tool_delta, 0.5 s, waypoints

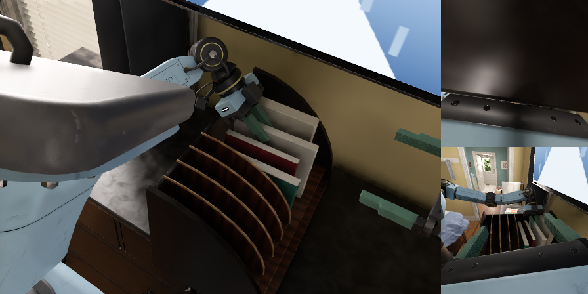R 271 407 376, -79 12 60, 56 -27 78, 110. L 147 593 631, 66 68 -33, 46 -2 89, 20. Camera 1812, 6 71 70, 100 -8 0

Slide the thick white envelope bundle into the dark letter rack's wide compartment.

R501500500 L506500505500500500480
